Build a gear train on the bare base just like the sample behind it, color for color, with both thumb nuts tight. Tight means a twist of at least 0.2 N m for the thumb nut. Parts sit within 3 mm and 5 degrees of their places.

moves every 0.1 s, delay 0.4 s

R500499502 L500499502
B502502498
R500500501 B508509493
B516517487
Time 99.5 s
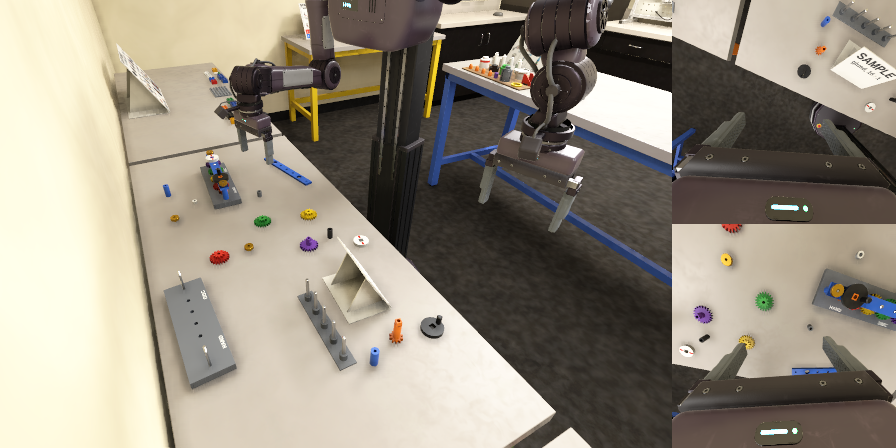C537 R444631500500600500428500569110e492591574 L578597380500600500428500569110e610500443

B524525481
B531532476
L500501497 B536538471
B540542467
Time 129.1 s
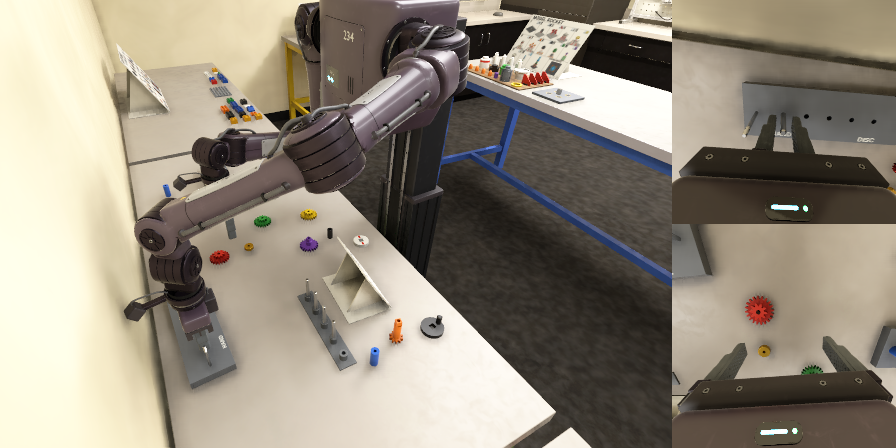C537 R426661456500600500451500587110e494621512 L433668367500600501451499587022e498561367

L521474503e518483484
L532484504e525487482
L540494505e530494482
L542499506
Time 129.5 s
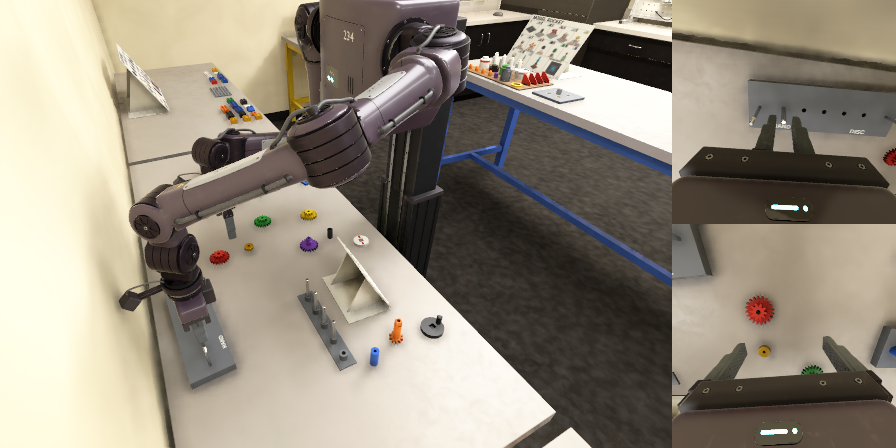C537 R426661456500600500451500587110e494621512 L434659367500600500451499587022e502555362

L542500507
L543500507
L544499507
L543499507
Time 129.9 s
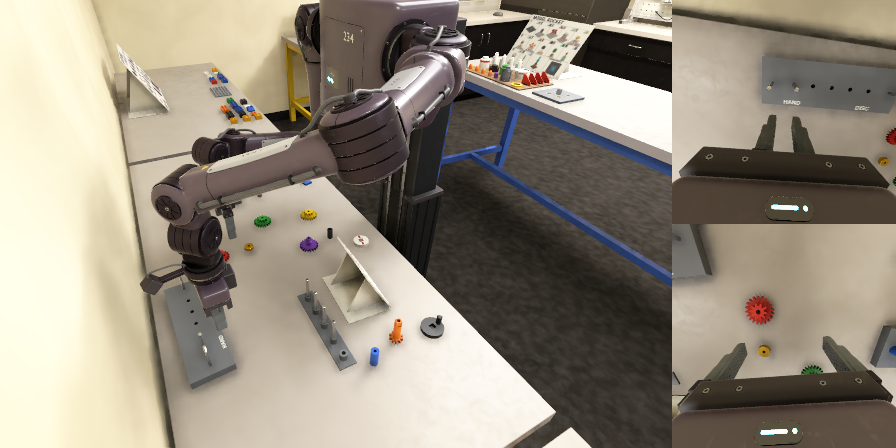C537 R426661456500600500451500587110e494621512 L449653368500600500451500587022e516551354

L542500506e532495494
L542500506e533496496
L541499506e535499498
L542500506
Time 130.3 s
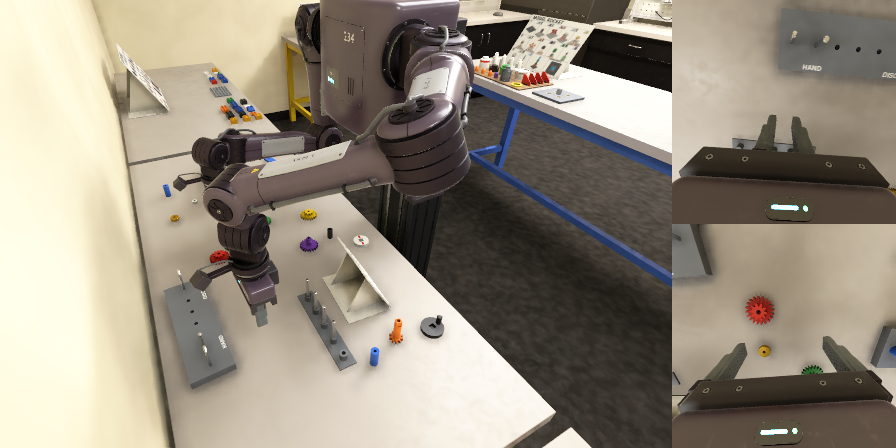C537 R426661456500600500451500587110e494621512 L466653370499600500451499587022e529551349

L541502506
L534512505
L525522504
L513525503
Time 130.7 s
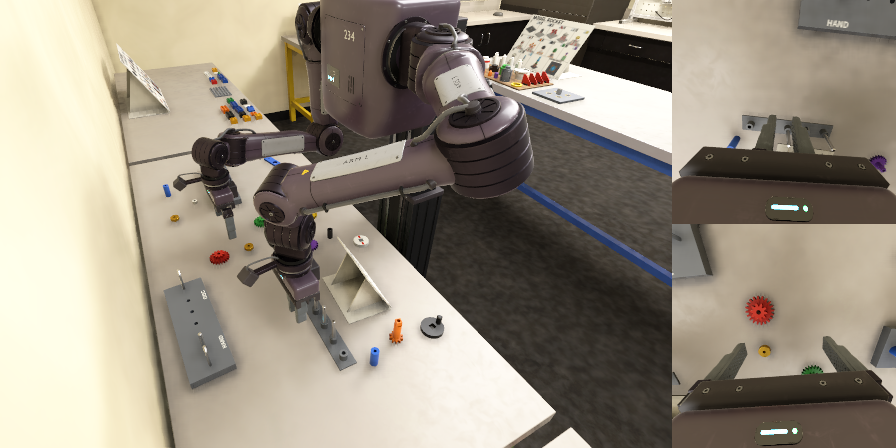C537 R426661456500600500451500587110e494620512 L487653373500600500451499587022e550549347

L503524501
L500520501
L500513501
L501506501
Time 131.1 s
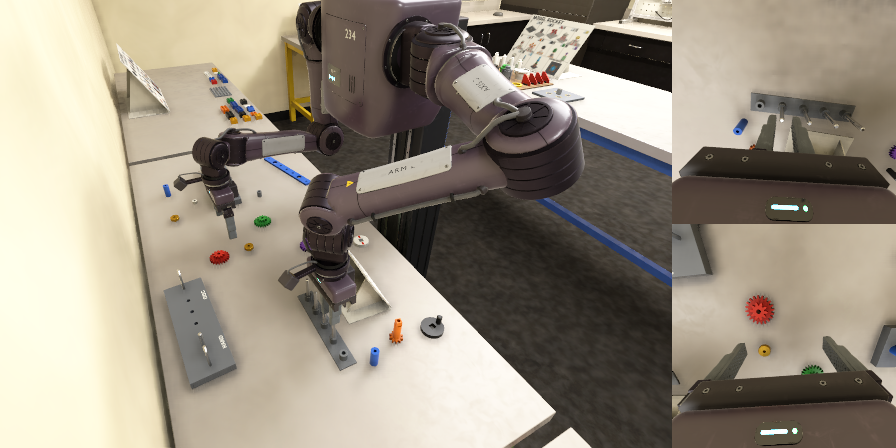C537 R426661456500600500451500587110e494620512 L500660374500600501451499587022e557552348

hold
hold
hold
hold
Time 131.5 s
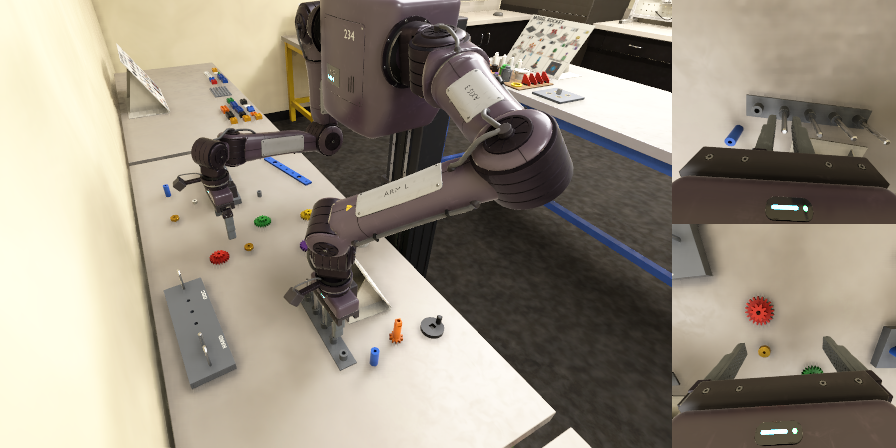C537 R426661456500600500451500587110e494620512 L500668374500600501451500587022e555554348

hold
L500499502499501501478
hold
L501499501500500500500
L500499501
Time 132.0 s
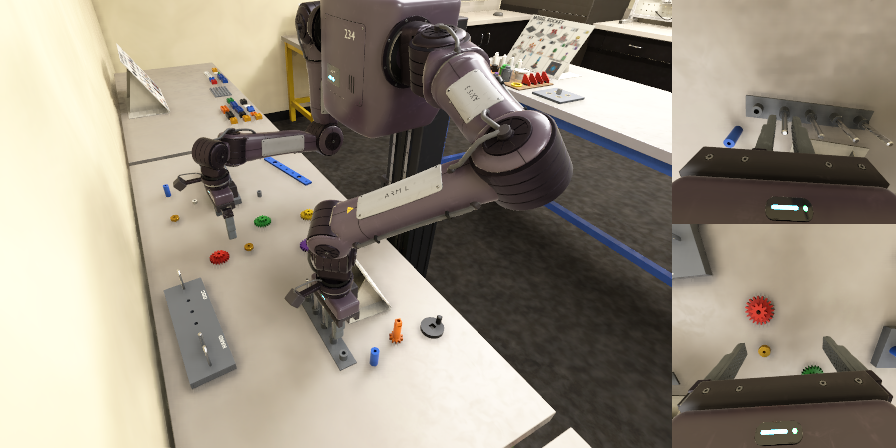C537 R426661456500600500451500587110e494620512 L500668374500600501451499587022e555554348

hold
hold
hold
hold
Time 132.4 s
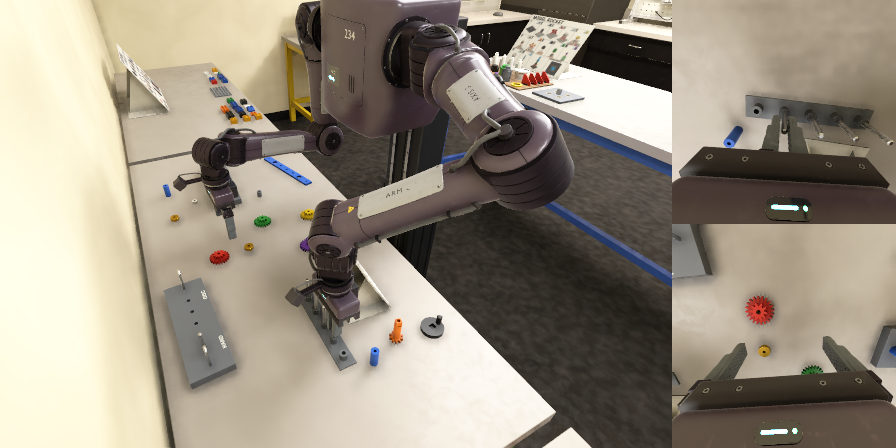C537 R426661456500600500451500587110e494620512 L500668374499600500451500587008e555554348

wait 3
L499499501
hold
hold
L500494501
L500489501
L500483501
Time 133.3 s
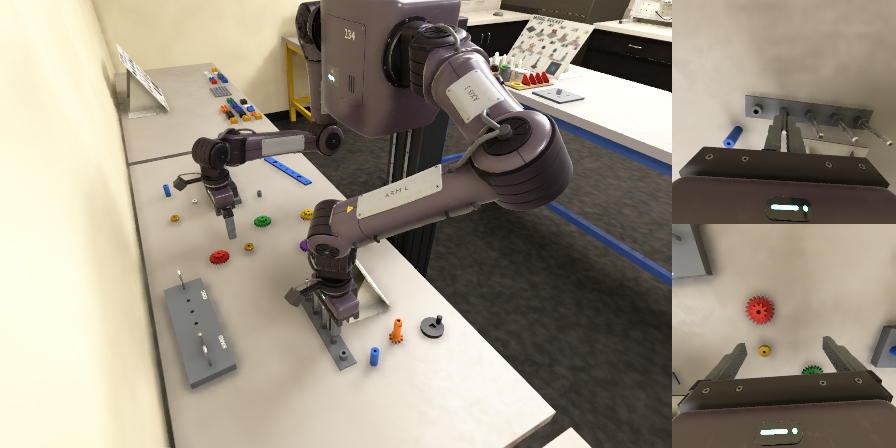C537 R426661456500600500451500587110e494620512 L500668374500600500451500587007e555554348

L499478501
L496473501e503489499
L491471501
L479479501
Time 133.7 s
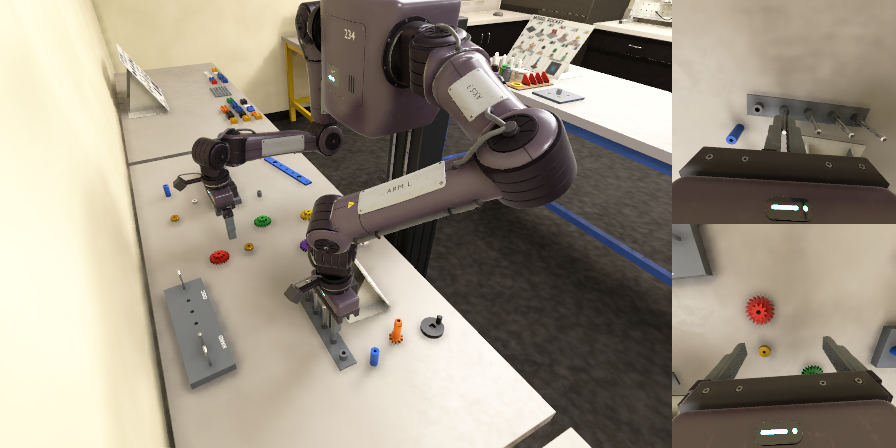C537 R426661456500600500451500587110e494620512 L500665374500600500451500587007e556554348

L468490502
L463496502
L462498501
L463499502
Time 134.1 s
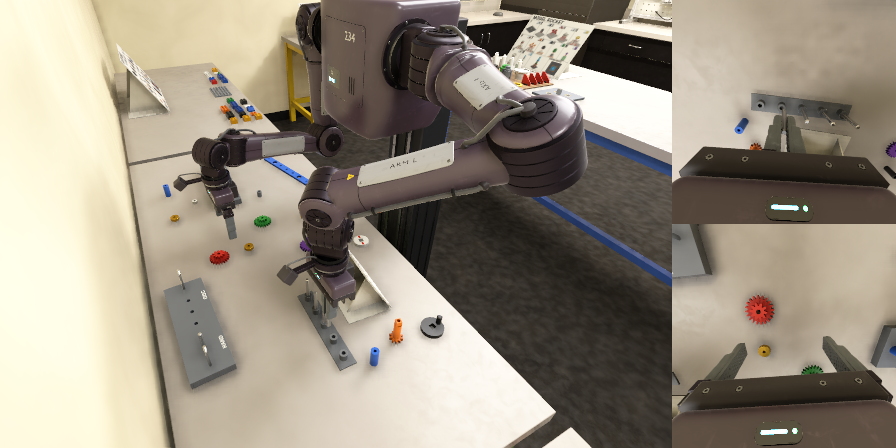C537 R426661456500600500451500587110e494621512 L495653374499600500451499587007e555549348

L463499502
L463499502
L463499501e463500508
L463500501e463499510
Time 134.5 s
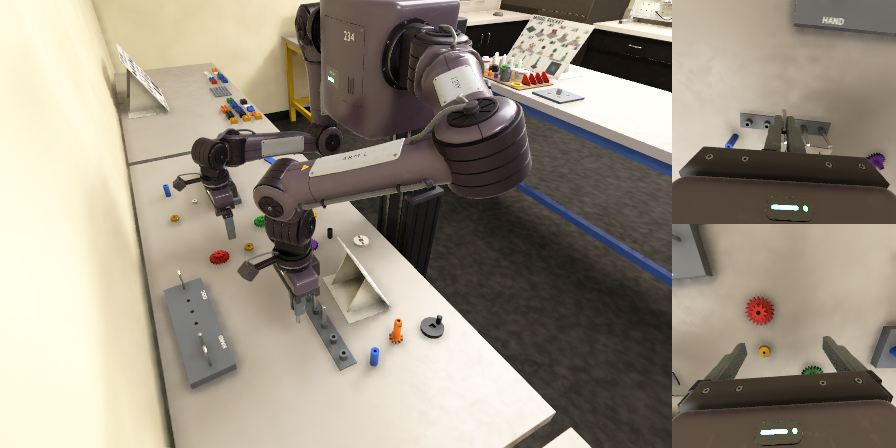C537 R426661456500600500451500587110e494621512 L480652374500600500451500587007e543549347

L462499501
L463499502
L464499502
L463498502
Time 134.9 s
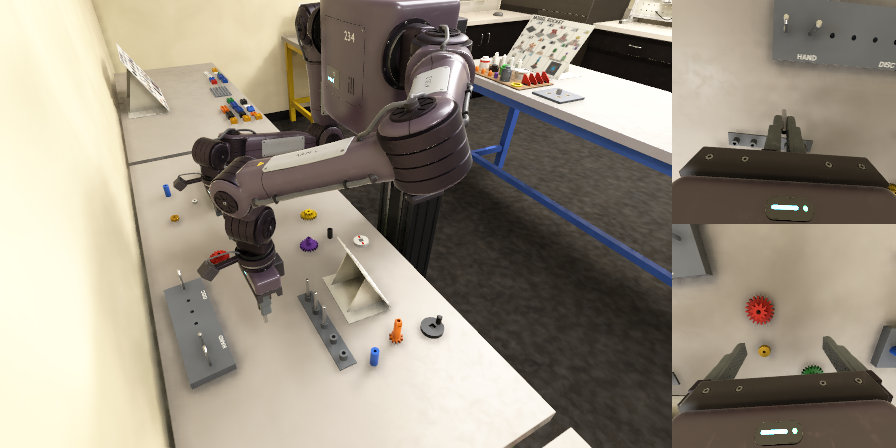C537 R426661456500600500451500587110e494621512 L461652374500600500451500587007e523550351

L463499502
L465500501
L468502501
L477507501
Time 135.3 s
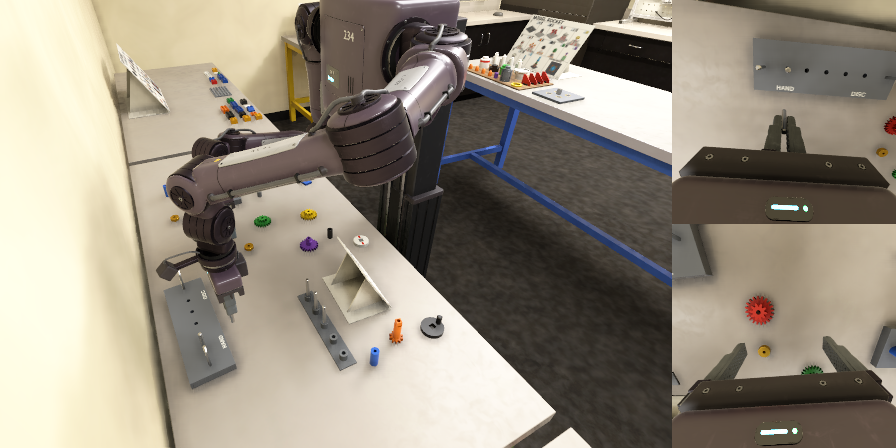C537 R426661456500600500451500587110e494621512 L444652375500600500451500587007e509551357

L487513501
L495514501
L500511500
L502508500e495503505
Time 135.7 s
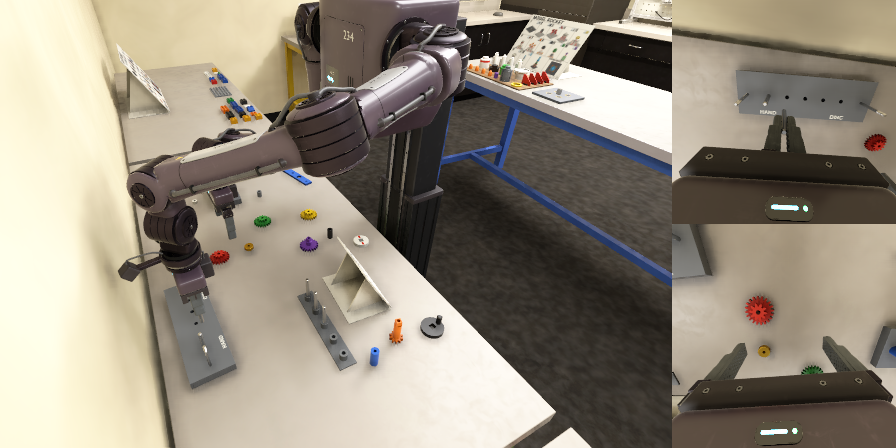C537 R426661456500600500451500587110e494621512 L430654375500600500451500587007e497554366

L501505501
L500503501
L501503501
L501502501
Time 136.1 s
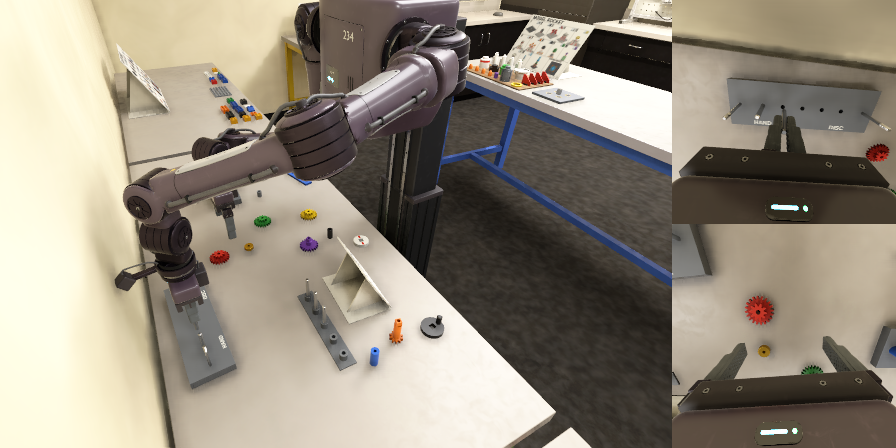C537 R426661456500600500451500587110e494620512 L429660375500600500451500587007e495557369

L501501501
L501501501
hold
hold
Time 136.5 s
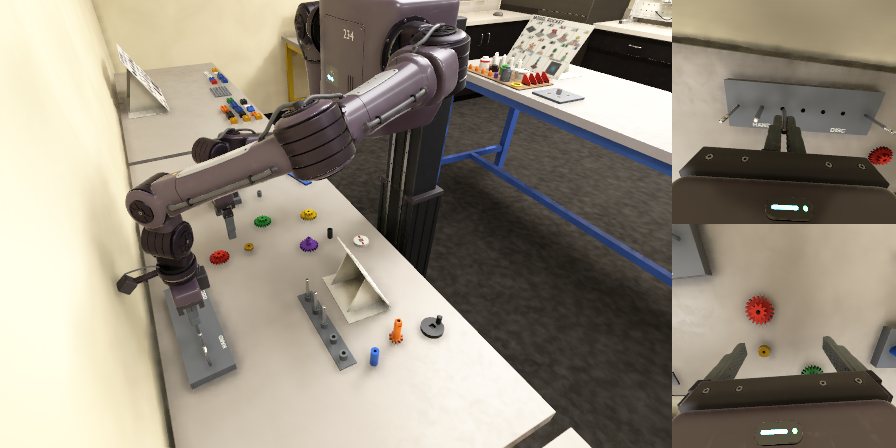C537 R426661456500600500451500587110e494620512 L428661375499600500451500587007e495558369

hold
hold
hold
L502499500
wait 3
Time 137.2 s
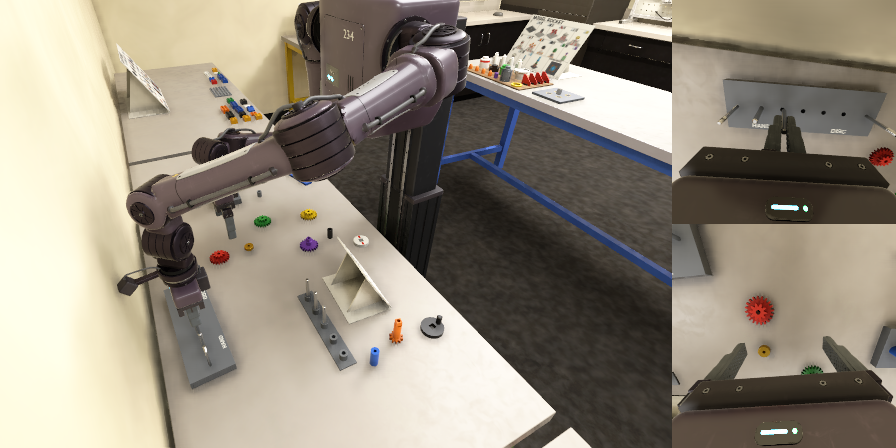C537 R426661456500600500451500587110e494620512 L428662375499600500451500587007e495558369

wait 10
L502499501
L502500501
L502500500
L503501500
hold
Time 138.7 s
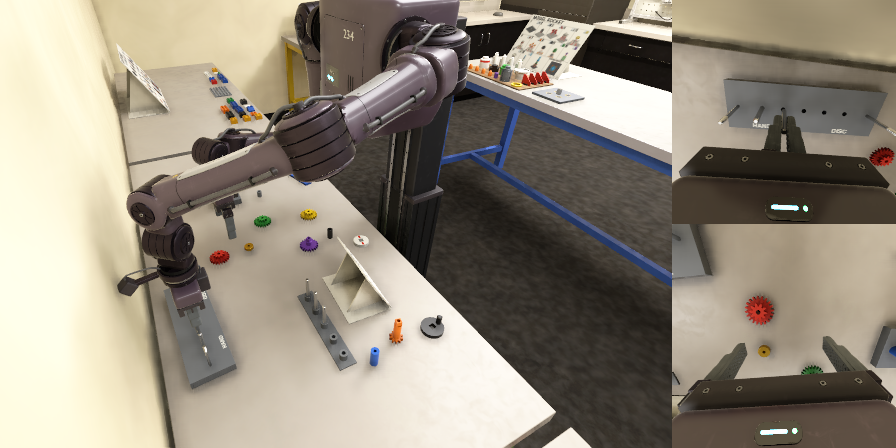C537 R426661456500600500451500587110e494620512 L429662375499600500451500587007e495558369

L501502501
L501502501
L501502501
L501502500
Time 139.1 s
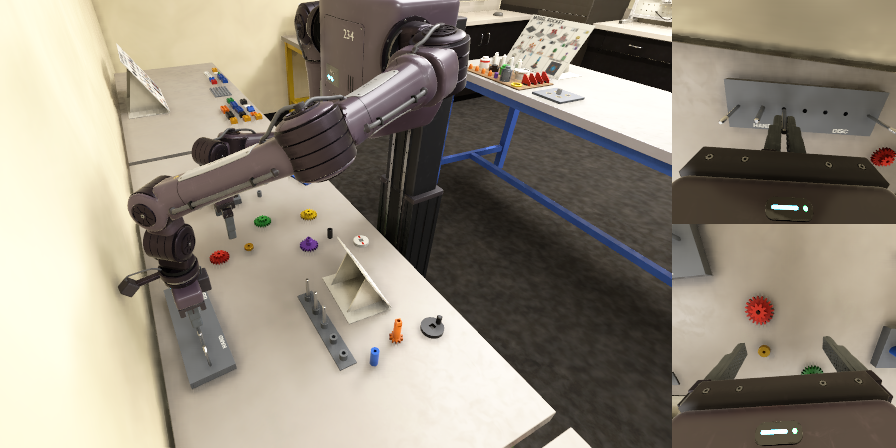C537 R426661456500600500451500587110e494620512 L429663375499600500451500587007e495558369

L501502501
L501501501
L501502501
L502502501
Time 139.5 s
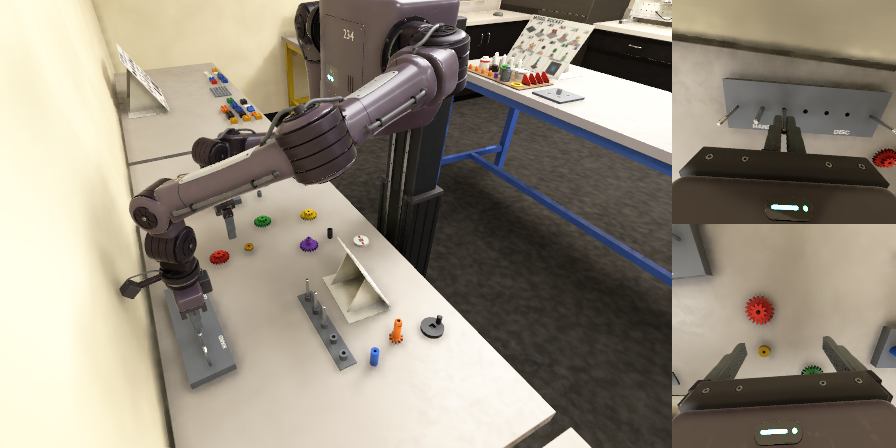C537 R426661456500600500451500587110e494620512 L429664375499600500451500587007e495559369

L502502501
L502502501
L502502501
L502502501
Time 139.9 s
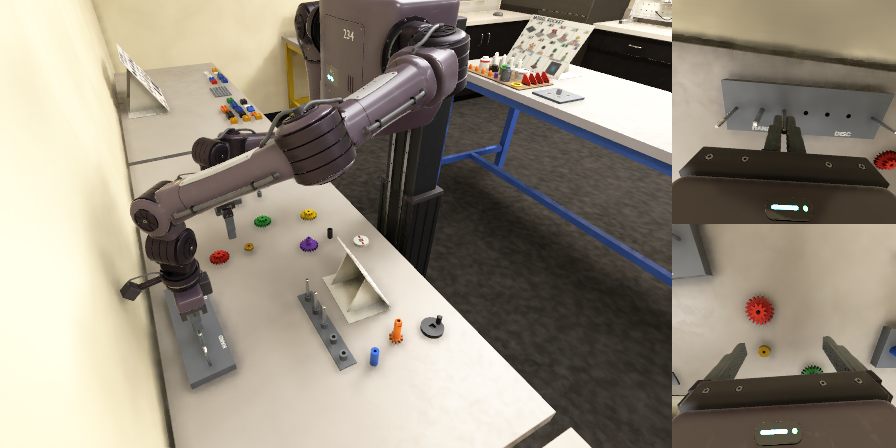C537 R426661456500600500451500587110e494620512 L429665375499600500451500587007e495560370

L502502501
L502502501
L502502501
L502502501
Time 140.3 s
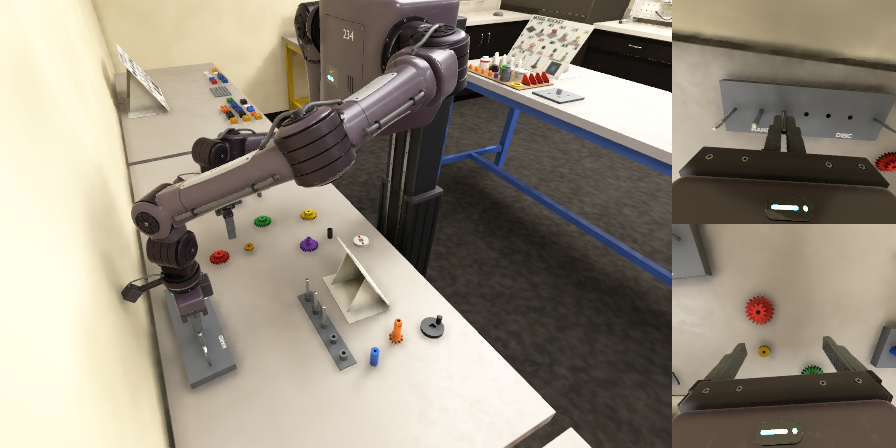C537 R426661456500600500451500587110e494620512 L429666375499600500451500587007e495560370

L502502501
L502501501
L502502501
hold
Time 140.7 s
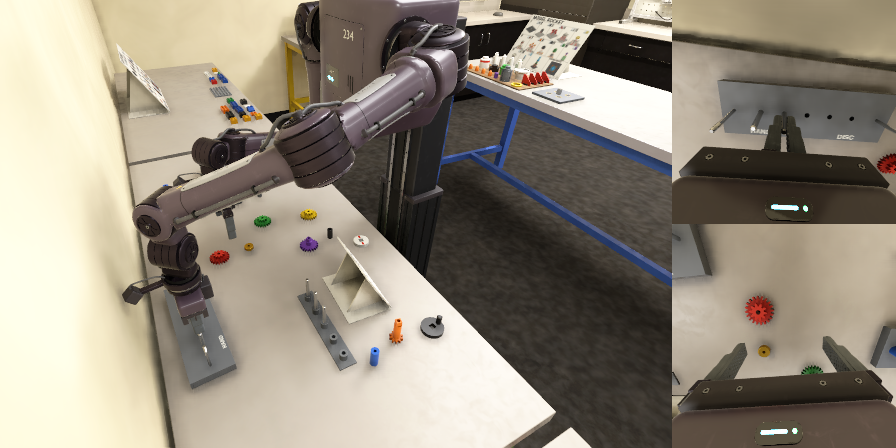C537 R426661456500600500451500587110e494620512 L429668375499600500451499587007e495561370

hold
hold
L502501501
L502499501500500499515
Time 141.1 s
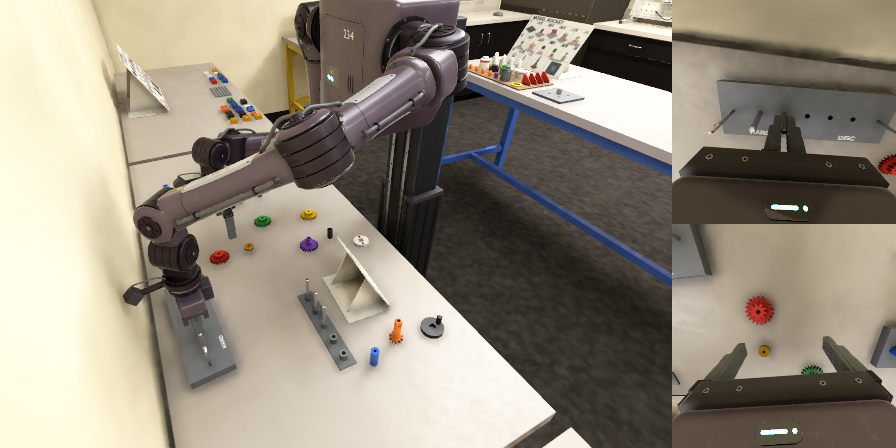C537 R426661456500600500451500587110e494620512 L429668375499600500451499587007e494561371

hold
hold
hold
hold
hold
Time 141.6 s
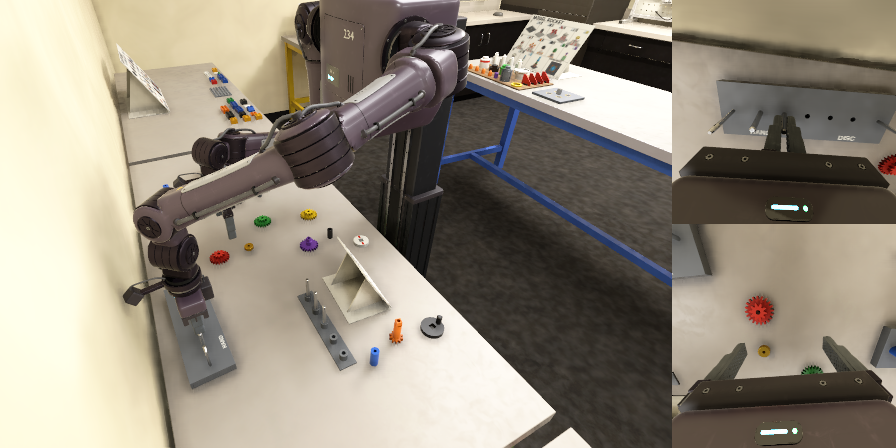C537 R426661456500600500451500587110e494620512 L429668375499600500451500587007e494561371

hold
hold
L501495501
L501489501
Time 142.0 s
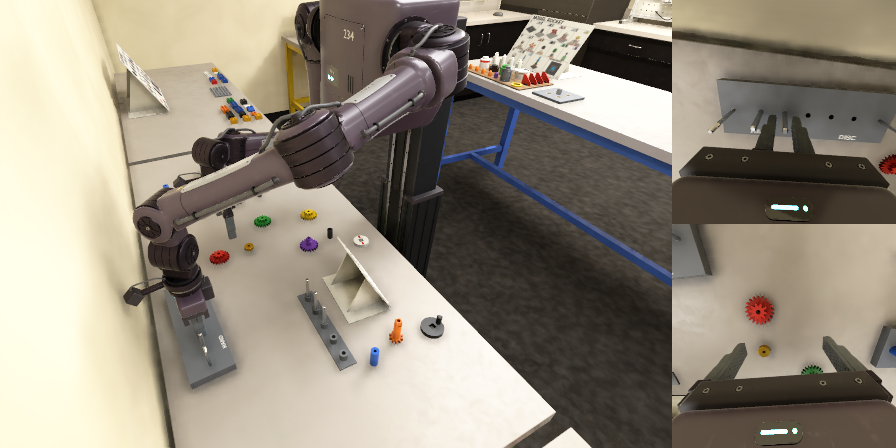C537 R426661456500600500451500587110e494620512 L429668375500600500451500587022e494562371

L501484501
L502480501
L505476501
L510474502e509484489
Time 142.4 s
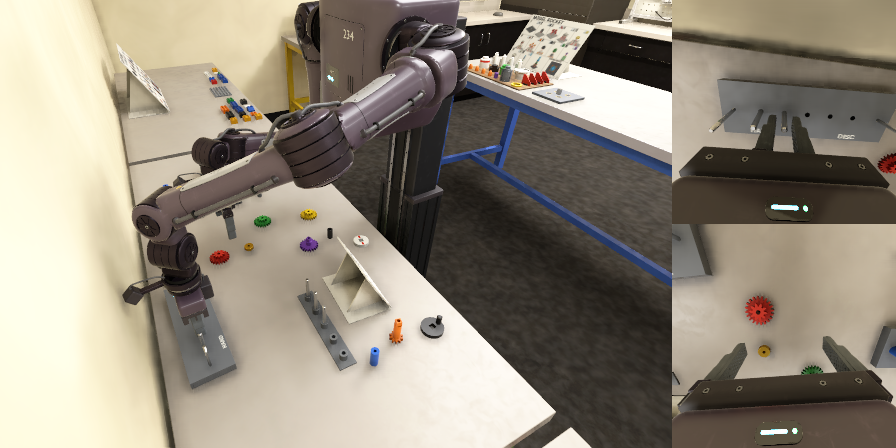C537 R426661456500600500451500587110e494620512 L429667375500600500451500587022e494561371

L522480504e517485484
L534487506
L539494506
L540499506
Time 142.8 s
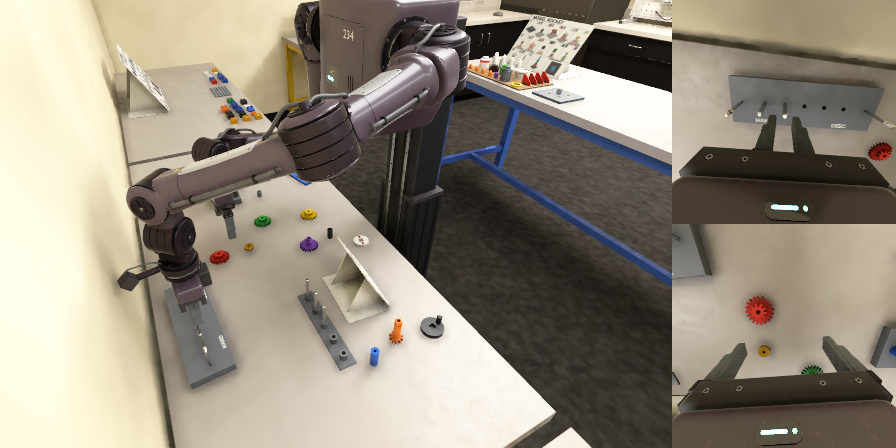C537 R426661456500600500451500587110e494621512 L431656375499600500451500587022e498554366

L540500507
L539499507
L539499507e529497488
L540500507e528496490
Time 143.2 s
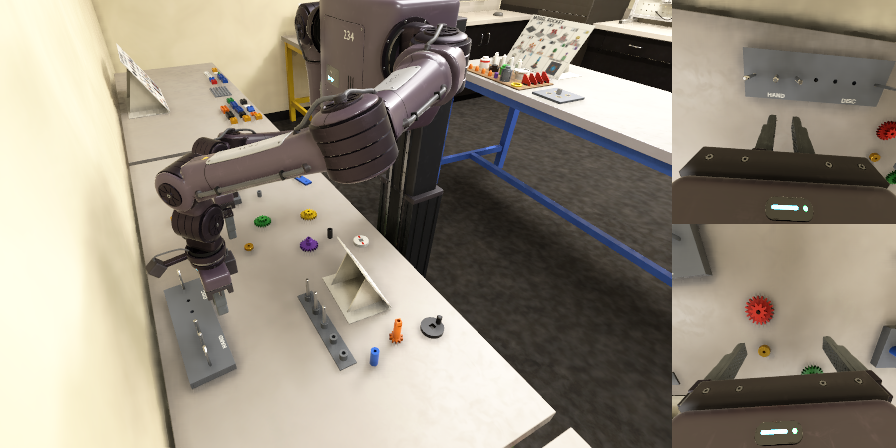C537 R426661456500600500451500587110e494621512 L447653377499600500451500587022e511552356

L540500507e529498491
L540500507e529500493
L540500506e531501494
L540501506e532499495
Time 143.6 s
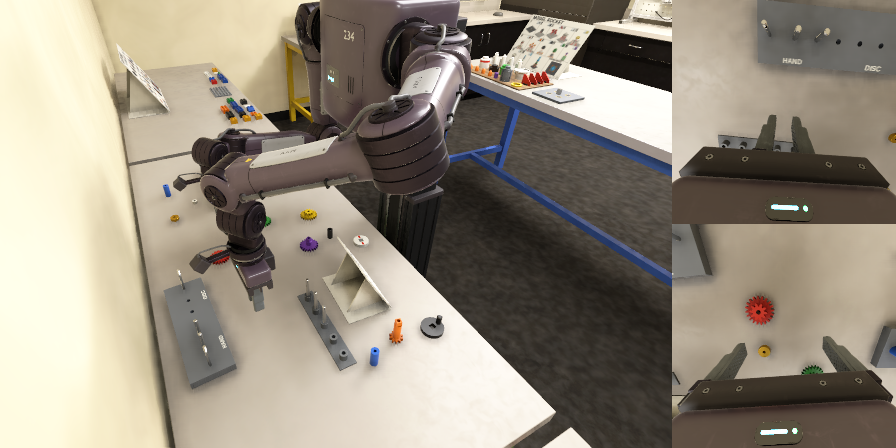C537 R426661456500600500451500587110e494621512 L463653379499600500451500587022e521551352

L540503507e531500497
L536507507
L526516505
L513522503500500500500
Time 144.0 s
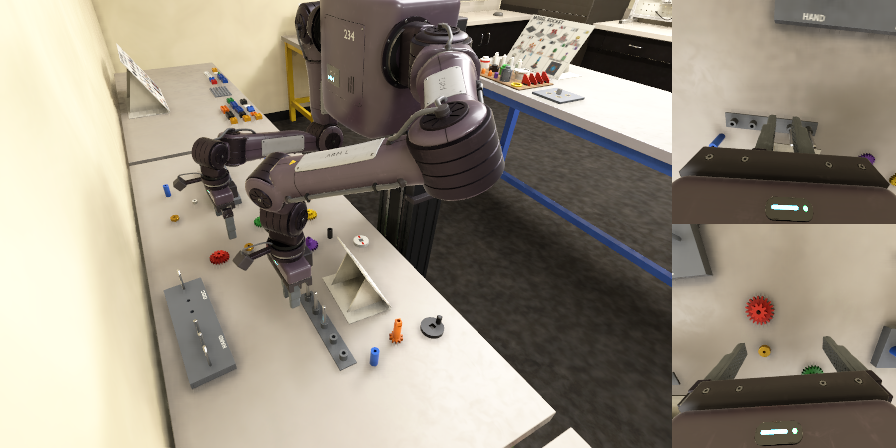C537 R426661456500600500451500587110e494620512 L483653382499600500451500587022e539551348

L505524502
L501520502
L500515501
L501510501
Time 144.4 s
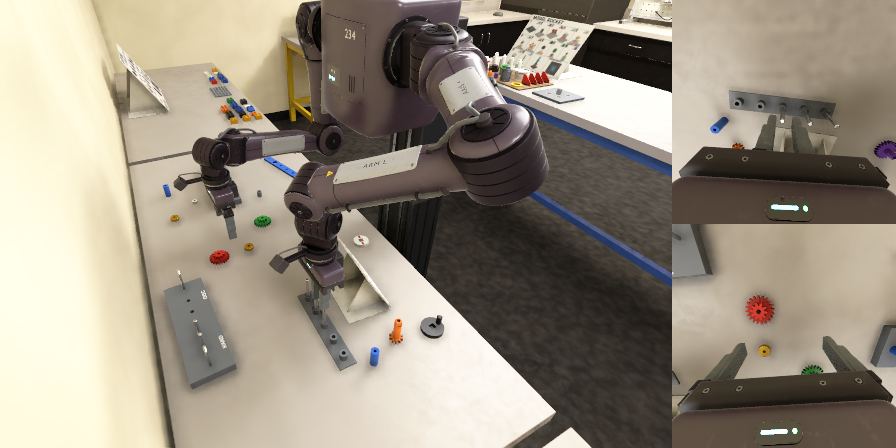C537 R426661456500600500451500587110e494620512 L494660384500600500451500587022e547553347

hold
L500500501
hold
hold
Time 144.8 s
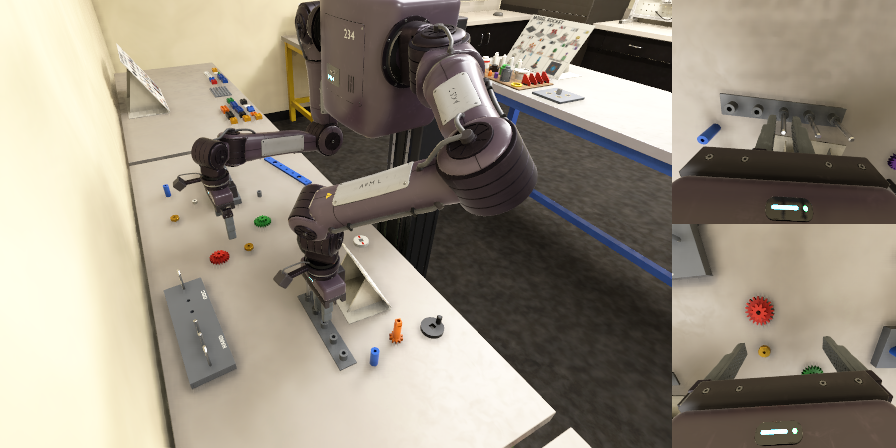C537 R426661456500600500451500587110e494620512 L494667384500600500451500587022e545556348

hold
hold
hold
hold
hold
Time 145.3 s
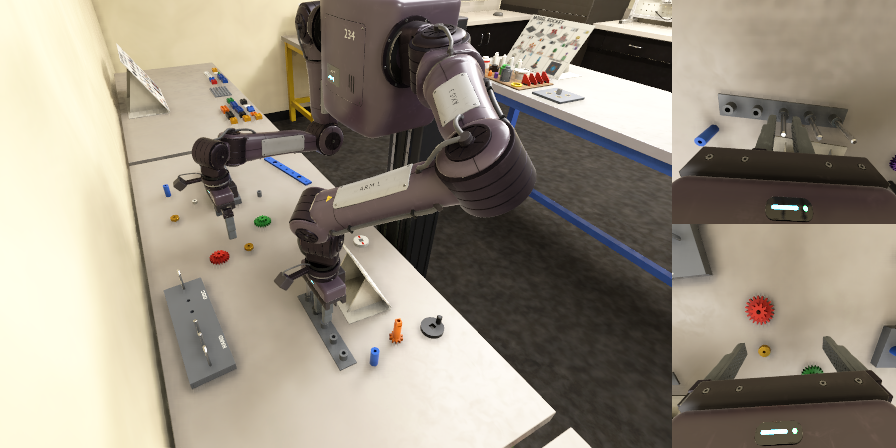C537 R426661456500600500451500587110e494620512 L495668384500600500451500587022e545557348

L500500501500500500478
hold
L500499502
hold
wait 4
